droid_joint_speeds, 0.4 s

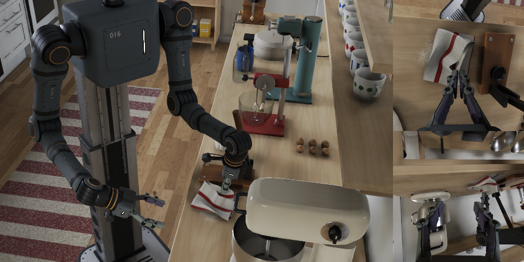R joints -13 11 100 70 -62 -67, 447 -93 1005, 41 78 -48, -82 54 18, 70. L joints 13 -7 86 -8 -112 48, 436 174 972, -23 1 -97, -72 68 18, 2. Torso joints 934. Camera 1395 -634 2078, -67 48 -57, 57 82 1

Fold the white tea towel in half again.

[0.00, 0.00, 0.00, 0.00, 0.00, 0.00, 0.34, 0.00, 0.02, 0.08, 0.08, -0.03, 0.00, 0.75, 0.000]
